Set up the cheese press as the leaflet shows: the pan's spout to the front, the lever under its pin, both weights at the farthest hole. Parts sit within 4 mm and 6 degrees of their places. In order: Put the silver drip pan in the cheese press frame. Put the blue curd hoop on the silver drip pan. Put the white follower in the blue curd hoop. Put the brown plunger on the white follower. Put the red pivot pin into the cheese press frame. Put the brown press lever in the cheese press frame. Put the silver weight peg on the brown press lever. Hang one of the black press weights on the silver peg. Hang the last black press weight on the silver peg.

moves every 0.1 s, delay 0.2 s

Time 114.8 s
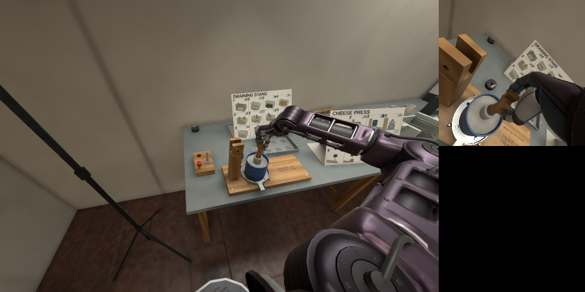C542 R548602366500600499479501598032t512516604i521560605m506560605r491536547l482535543e600555293 E470542

hold
hold
hold
R499500500500500500500
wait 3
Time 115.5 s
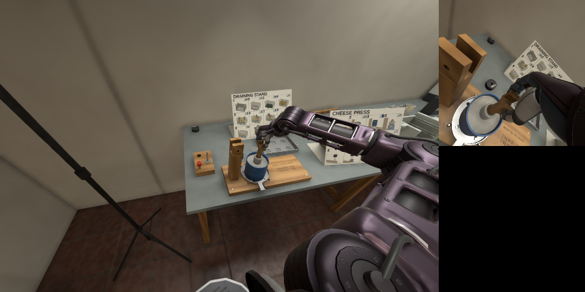C542 R548602366500600499479501598032t512516604i520560605m506560605r491536547l482535543e600555293 E470542

hold
R499500500
hold
Rt505534488
hold
Rt503523494i499489497m499488496
Rt499506499i500497499m500497499
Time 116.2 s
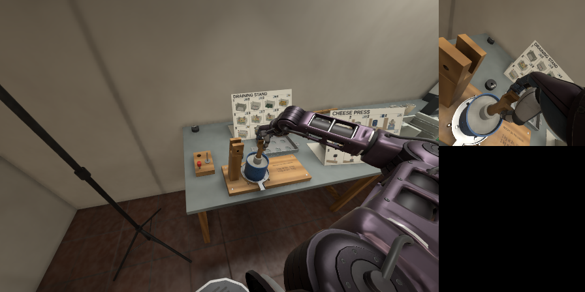C542 R548602366500600499479501598032t513516604i520560605m506560605r491536547l482535543e600555293 E470542

Rt499499500i500501500m500502500
Rt499497500i500504500m500504500
Rt499494500i500507500m500506500r500500501l500500501
Rt500488500i500514500m500513500r500499503
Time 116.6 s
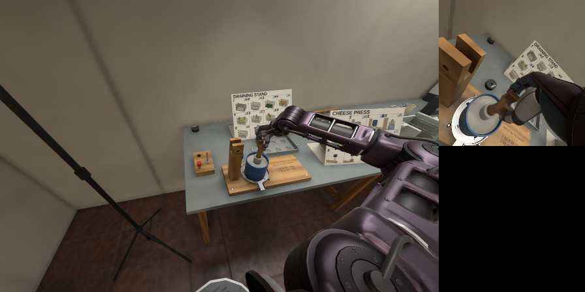C542 R548602366500600499479501598036t513513604i520562605m506562605r491536547l482535543e600555293 E470542

R499499499t500492500i500510500m500510500l500498504
Rt500496500i500505500m499506500r500498505l500499503
Rt500501500r500500503l501498503
Rr500500503l501499503
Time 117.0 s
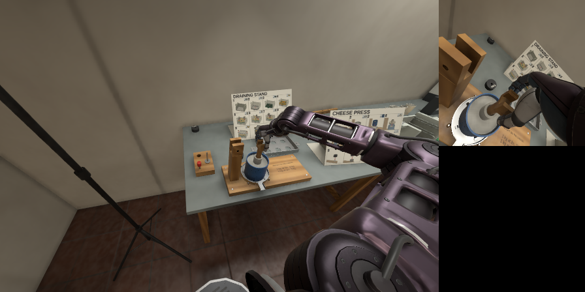C542 R548602366500600499479501598058t512504605i520574605m506573605r491535550l481534546e600555293 E470542

hold
Rr500500502
Rl500500501
Rr500500501
hold
R499499499r500499501
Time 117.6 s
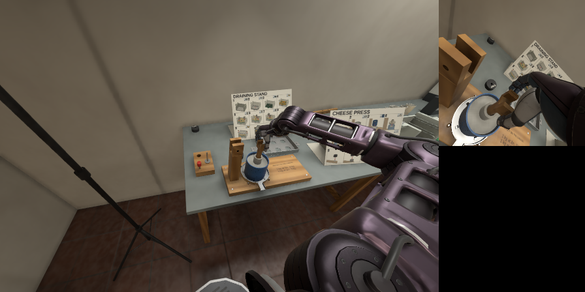C542 R548602366500600499479501598056t512505605i520574605m505574605r491535554l482532550e600555293 E470542

R499496499
R499490500
R499484501
R497478502499499500500
R494474504
R490472509499498500500
